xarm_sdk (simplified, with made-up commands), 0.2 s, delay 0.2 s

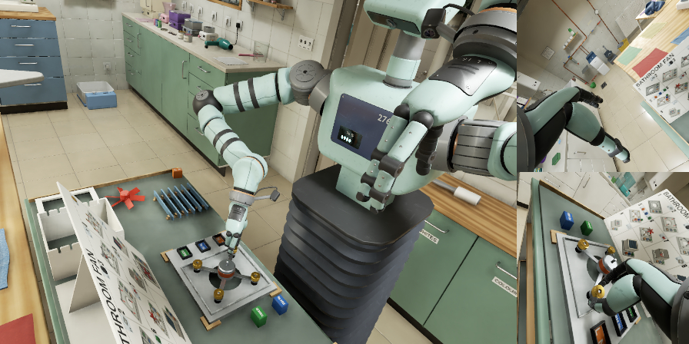R 361 -106 904, 0 -2 -100, 85 53 -1, 13, tips 14 22 104, 13 58 105, 6 38 53. L 511 267 1368, 0 0 -100, -100 0 0, 81, tips 13 10 103, 18 -89 104, 3 -90 105. Base. Camera 797 367 1512, -62 -60 -51, -75 65 14
right.set_servo_cartesian([361.1, -106.4, 903.9, -179.6, 0.8, 121.9])
right.set_gripper_position(136)
right.move_thumb(14.2, 22.3, 103.6)
right.move_index(13.2, 57.7, 104.9)
right.move_middle(5.8, 37.8, 53.1)
left.set_servo_cartesian([511.2, 266.6, 1368.2, -179.9, 0.0, -90.0])
left.set_gripper_position(850)
left.move_thumb(12.7, 10.3, 103.3)
left.move_index(17.8, -89.0, 104.3)
left.move_middle(3.4, -89.5, 105.2)
base.move(0.0, 0.0, 0.0)

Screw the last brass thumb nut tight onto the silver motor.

right.set_servo_cartesian([361.2, -106.4, 904.8, -179.9, 0.0, 162.6])
right.set_gripper_position(144)
right.move_thumb(14.2, 21.4, 103.6)
right.move_index(13.3, 57.5, 104.5)
right.move_middle(5.8, 37.8, 53.0)
left.set_servo_cartesian([511.0, 267.0, 1368.3, -179.9, 0.0, -90.0])
base.move(0.0, -0.1, 0.0)
